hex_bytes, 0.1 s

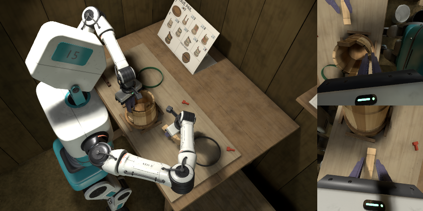R 68 1251 673, -22 94 26, 77 0 64, 45. L -136 1149 750, -2 100 0, -69 -1 -72, 11. Base. Camera 1299, 0 83 56, 100 0 0

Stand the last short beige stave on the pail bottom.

7EA80283B80A7F7809A52801809820800800800FFF800800800
